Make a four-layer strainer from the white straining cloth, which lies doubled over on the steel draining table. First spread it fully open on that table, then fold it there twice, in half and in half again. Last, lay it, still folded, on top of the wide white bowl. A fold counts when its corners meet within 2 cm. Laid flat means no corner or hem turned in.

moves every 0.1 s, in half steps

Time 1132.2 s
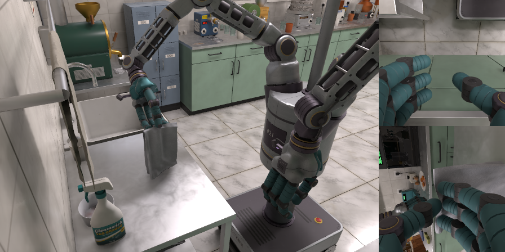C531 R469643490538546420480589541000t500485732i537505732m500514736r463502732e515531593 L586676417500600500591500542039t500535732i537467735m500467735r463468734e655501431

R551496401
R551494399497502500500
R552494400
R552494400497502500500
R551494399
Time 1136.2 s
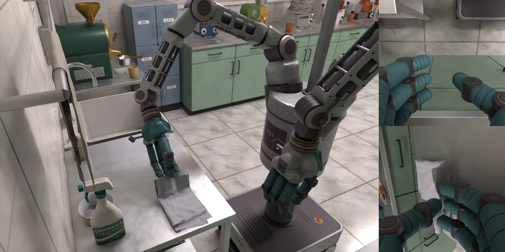C531 R479687468530569435471572563000t500486732i537505732m500514737r463502732e514541566 L586676417500600500591500542039t500535732i537467735m500467735r463468734e655501431

R488530532522500511500
R488528526523500510500
R490526523523500510500
R493524518524500513500
R495522515522498511500
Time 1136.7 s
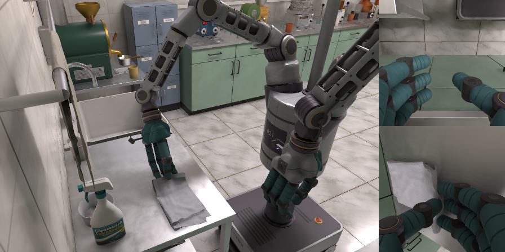C531 R476696476524583449465556575000t500486732i537505732m500514737r463502732e519539557 L586676417500600500591500542039t500535732i537467735m500467735r463468734e655501431

R498512509515500507500
R499502504507500504500
hold
hold
hold
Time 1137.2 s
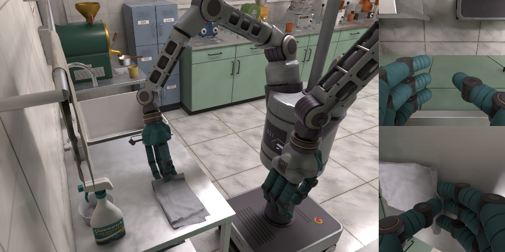C531 R475698477522586455464550578000t500486732i537505732m500514737r463502732e521538552 L586676417500600500591500542039t500535732i537467735m500467735r463468734e655501431

hold
hold
R502498501
hold
hold
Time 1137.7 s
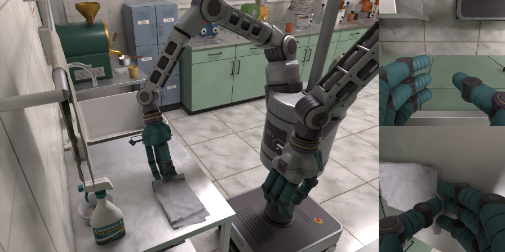C531 R475698476521587455463550579000t500486732i537505732m500514737r463502732e521538552 L586676417500600500591500542039t500535732i537467735m500467735r463468734e655501431

R502496501
hold
R504480498
R507450495
R509426489
R513420485
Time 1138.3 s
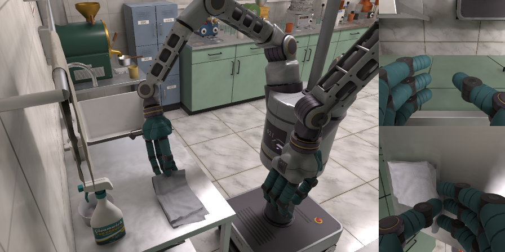C531 R476687474521586454464550578000t500486732i537505732m500514737r463502732e524532552 L586676417500600500591500542039t500535732i537467735m500467735r463468734e655501431

R514424483
R514426481
R516428479
R517428478
R521428476
